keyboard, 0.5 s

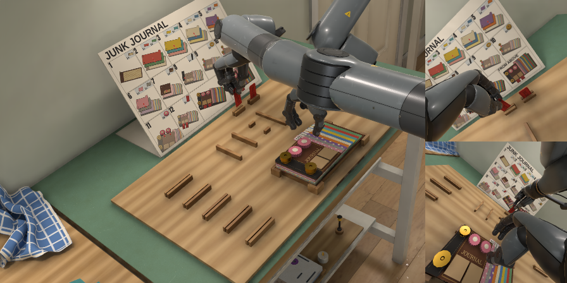R 116 679 900, 0 100 0, -72 -1 69, 39, tips 17 19 123, 26 75 124, 6 74 125, -13 40 67. L -35 691 1117, 0 100 0, 74 0 -68, 0, tips 17 -40 123, 24 -54 124, 6 -52 124, -14 -43 57. Base. Camera 1581, -9 61 79, 99 14 0

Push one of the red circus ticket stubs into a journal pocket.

R> d33 r2 w31 k5 e4 l1 x5 thumb 0 2 0 index 0 -1 0 middle 0 -2 0 ring 0 0 1 L> r13 thumb 0 1 0
